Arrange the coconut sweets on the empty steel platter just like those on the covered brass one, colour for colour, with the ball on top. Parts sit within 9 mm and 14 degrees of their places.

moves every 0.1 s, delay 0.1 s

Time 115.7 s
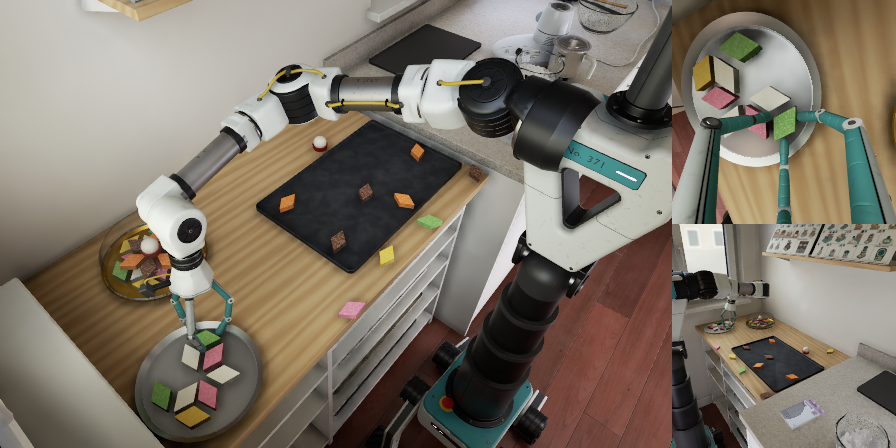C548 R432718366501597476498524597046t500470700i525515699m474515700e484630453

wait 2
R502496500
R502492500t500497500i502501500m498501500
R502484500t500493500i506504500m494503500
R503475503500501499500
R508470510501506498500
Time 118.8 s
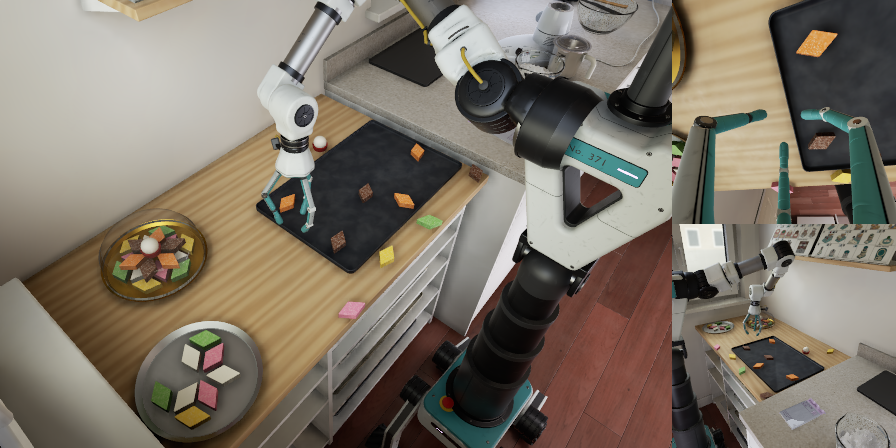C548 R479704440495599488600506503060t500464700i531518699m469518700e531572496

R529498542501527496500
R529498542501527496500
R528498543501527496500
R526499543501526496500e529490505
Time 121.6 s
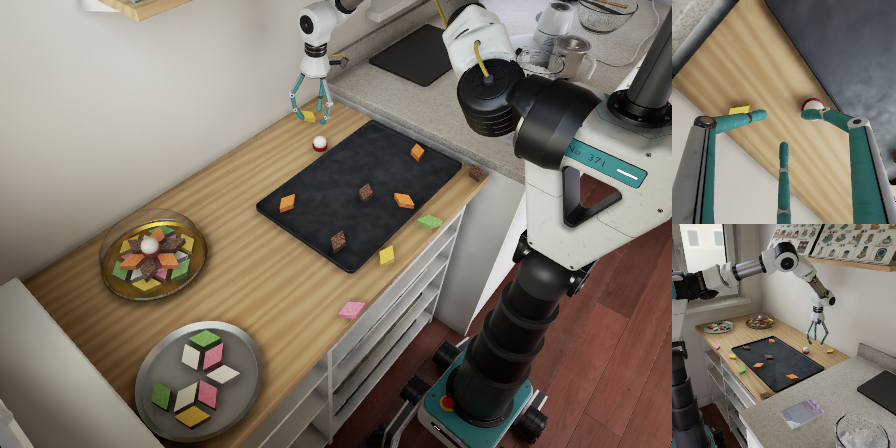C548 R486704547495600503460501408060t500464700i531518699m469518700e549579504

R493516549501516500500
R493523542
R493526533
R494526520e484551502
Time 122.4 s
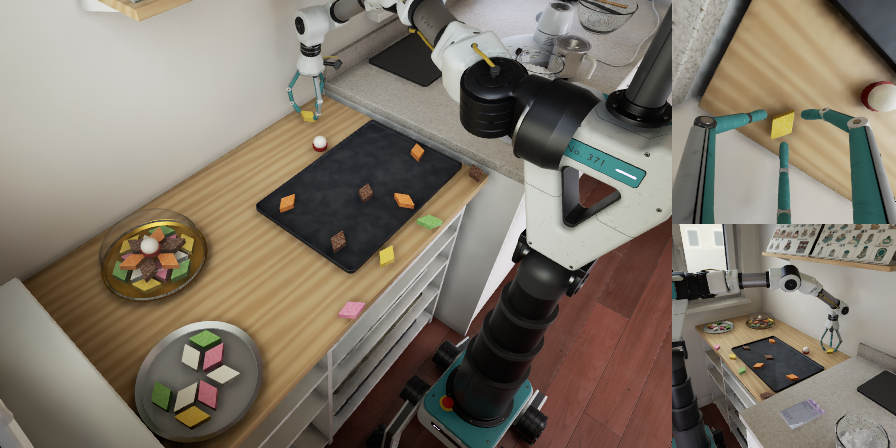C548 R482717567496600504445501416060t500464700i531518699m469518700e542602507

R500508497e496525500
hold
hold
hold
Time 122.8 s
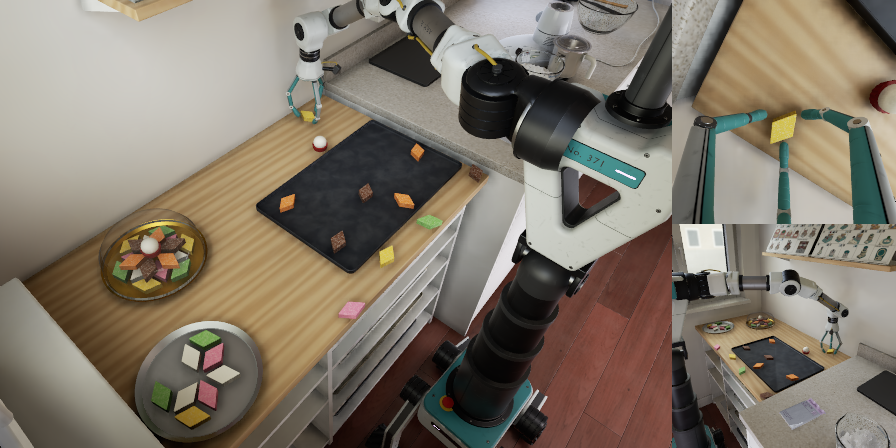C548 R481720567496600504445501416060t500464700i531518699m469518700e542606507

hold
hold
R502498496
R501498495t500503500i498498500m503498500
Rt500505500i496497500m505497500e498511500
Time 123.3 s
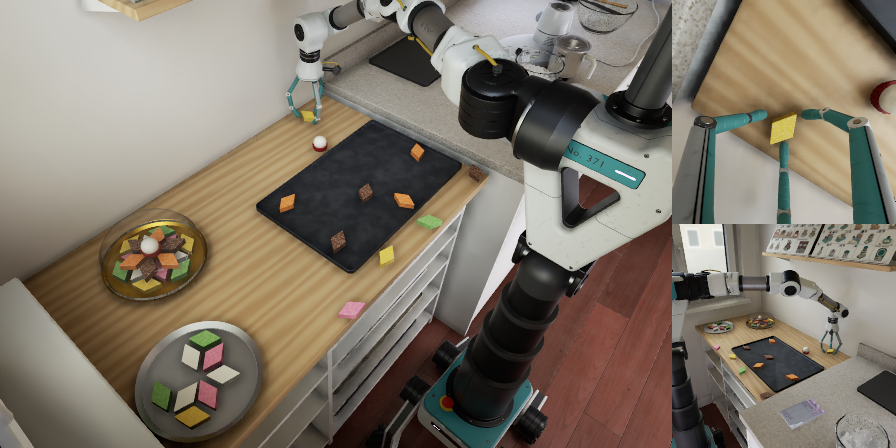C548 R482720567496600504445501416058t500464700i531518699m469518700e542605507

Rt500505500
Rt500505500i496498500m505497500
Rt500505500i496498500m505497500
Rt500505500i496498500m505497500
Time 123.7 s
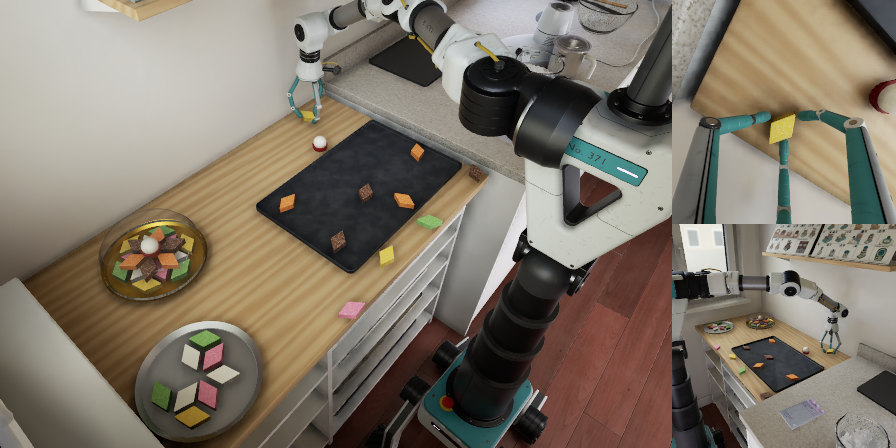C548 R481720567496600504445501417044t500472700i526515699m476514700e543606507

Rt500505500i496498500m505497500
Rt500501500i496498500m501500500
Ri496498500
Ri496498500
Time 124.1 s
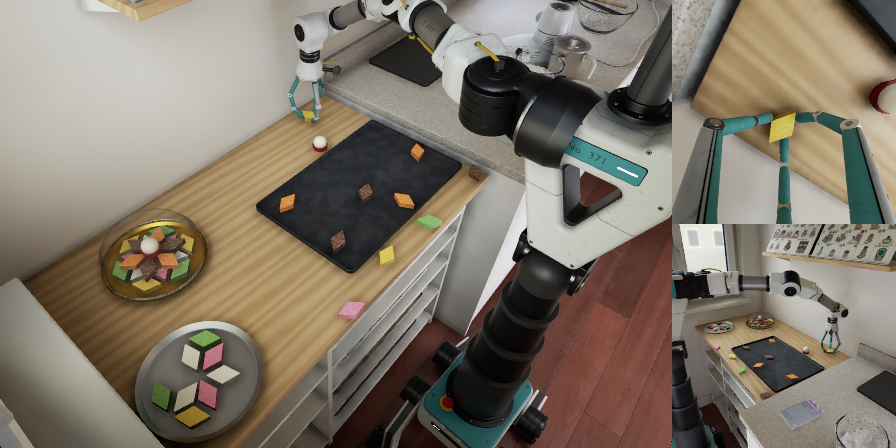C548 R481720566496600504445501417039t500473700i521513699m478514700e543606507

Ri500499500
Rt500506499i496497499m507495498
Rt500508498i494496498m509494497
Rt500506498i495497498m507495498
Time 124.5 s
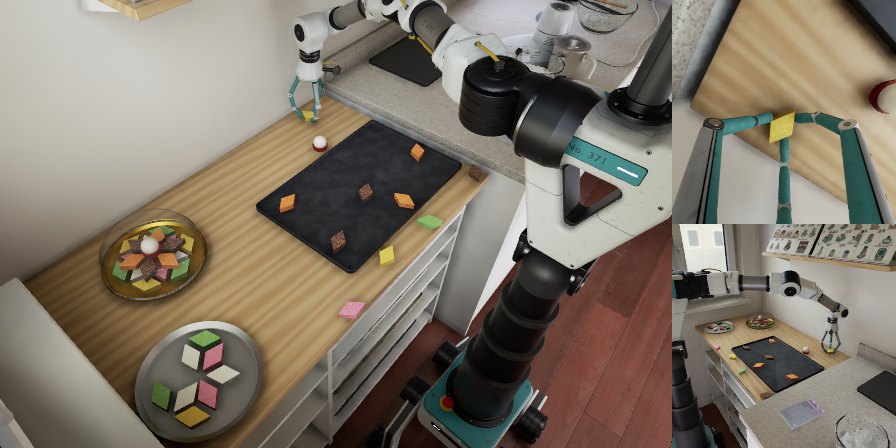C548 R481720566496600504445501416035t500474700i519511699m480513699e543606507

Rm505495498
Rm504494499
Rt500506499m504494498
R502498496
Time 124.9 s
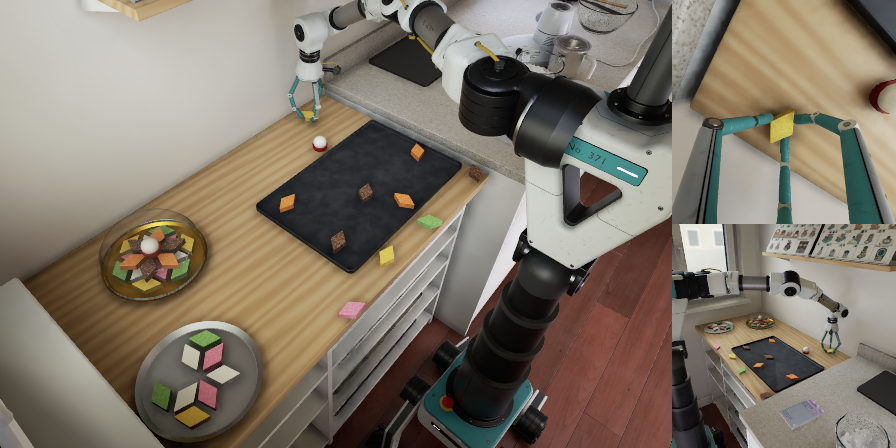C548 R481720566496600504445501416035t500474699i518511698m480513699e543606507

R501497494
hold
hold
Ri498497500m504493499
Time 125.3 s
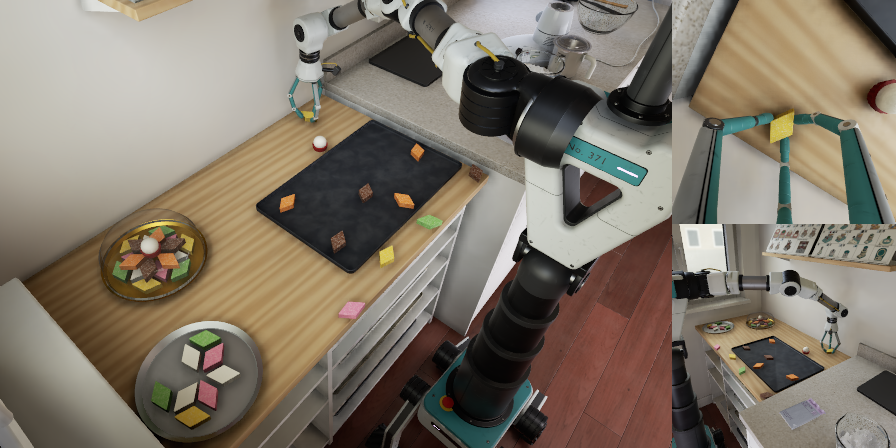C548 R481720566496600504445501416035t500474699i518511698m480513699e543605507

hold
hold
R502496497
R503492496e499507500
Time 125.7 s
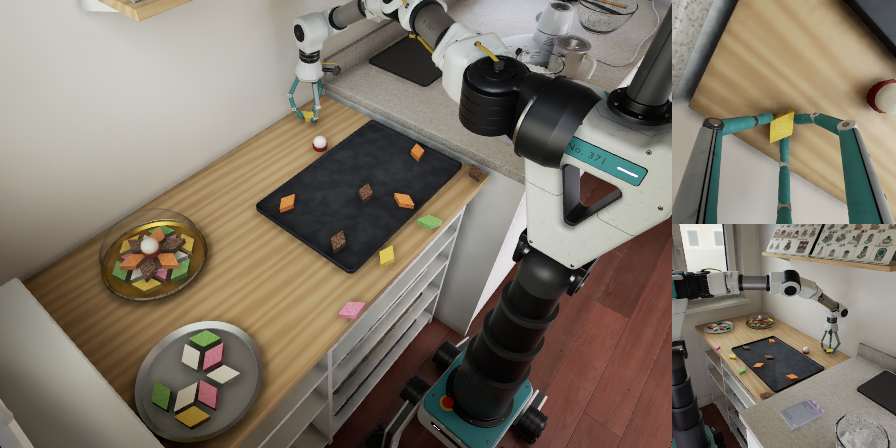C548 R481720566496600504445501416035t500474699i518511699m479513700e543605507

R504484494
R505475490500498500500e508490502
R504467481501494500500
R501463469501490500500
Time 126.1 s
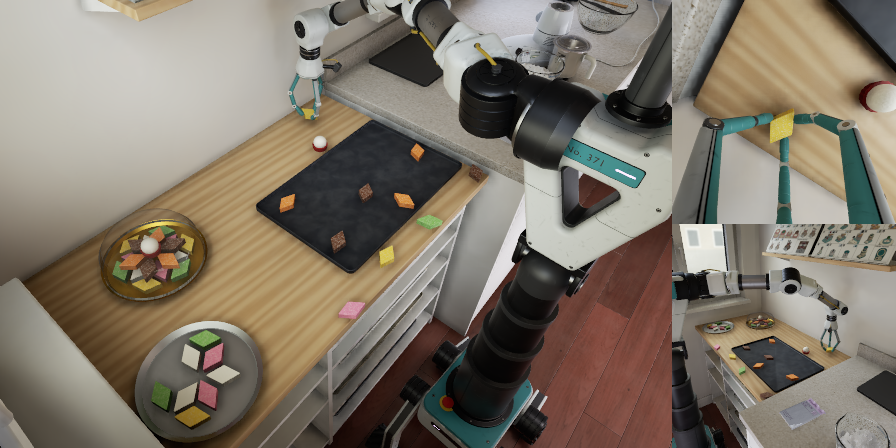C548 R482714564496600504446502416035t500474699i518511699m479513700e547600508

R497465455502484501500
R494468444502479501500
R492477436502476501500
R491486432502474501500
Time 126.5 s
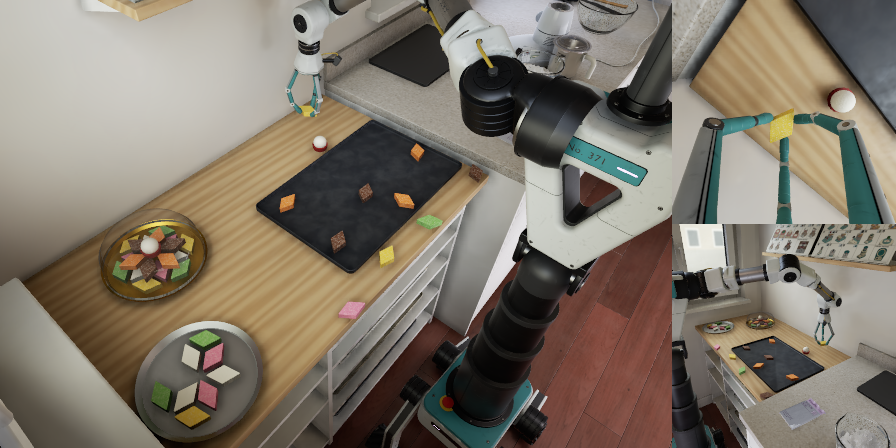C548 R481705550494600506463504407035t500474699i518511699m479513700e552584507

R491494430502473501500
R490498430502473502500
R491499430502473502500i499497499
R491499430502473502500
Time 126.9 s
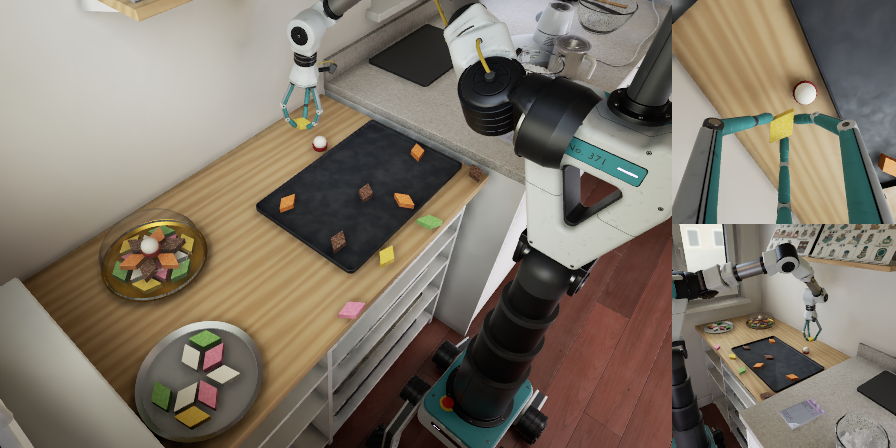C548 R477704529491599507491506401035t500474699i518511699m479513700e552576504

R492499431502473501500
R491499432502473501500e486492493
R492499432502473501500
R492499431502473502500
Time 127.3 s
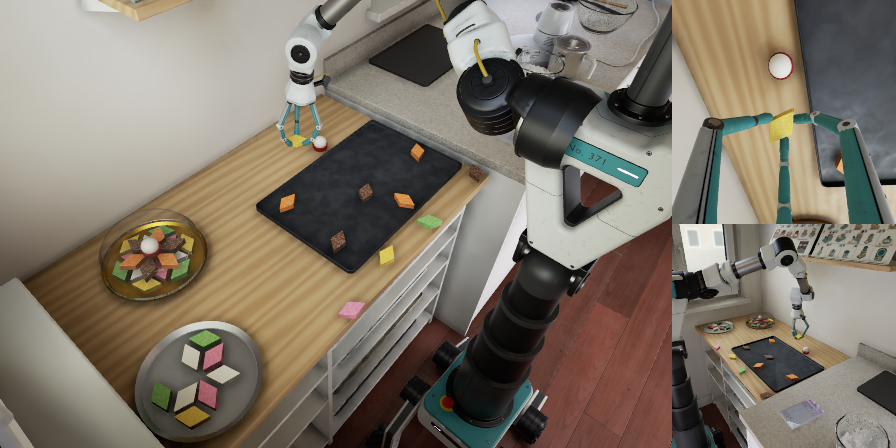C548 R474704508488599507519509402035t500474699i519511699m480513700e549571501

R492498431502473502500e480495492
R491498430502473502500e477497491
R491498431503473501500e475499491
R492498432503473501500
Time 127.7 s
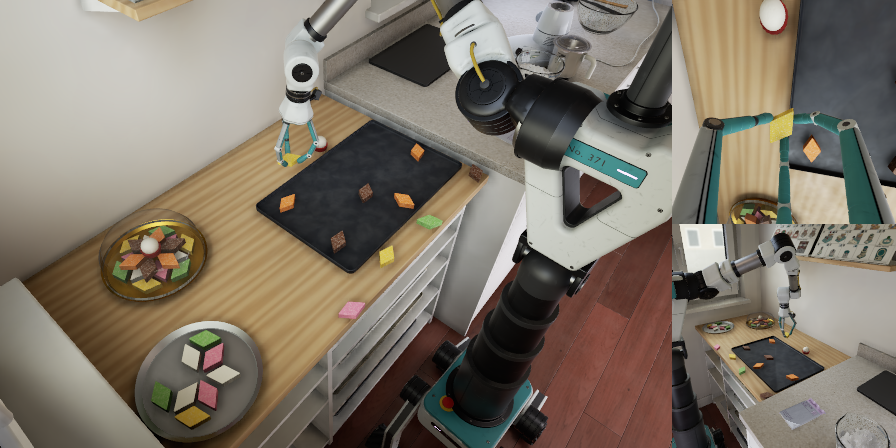C548 R471704488484599505546512412035t500474699i519510699m480513700e543567498

R492499432503473501500
R492500432502473501500
R492500432502473502500e470511493
R492500432502473502500
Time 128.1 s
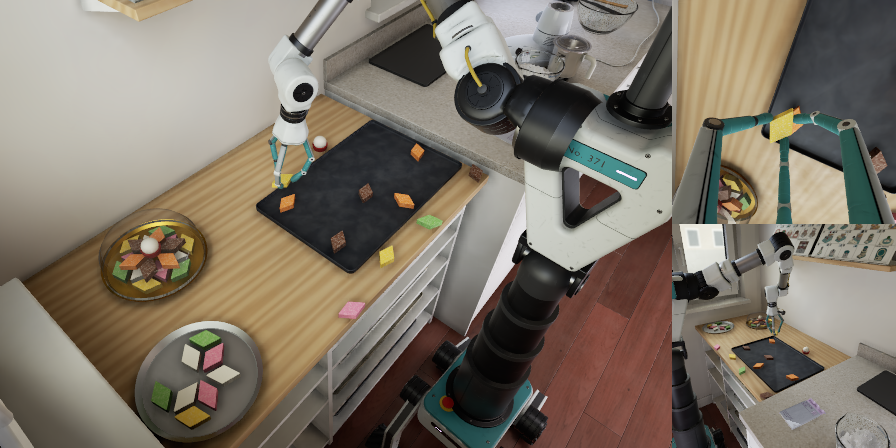C548 R468704467482598503569515429035t500474699i519510699m480513700e534567495

R492500432503473502500
R492500431503473502500
R491499431503473502500
R490498431503473502500i500498500
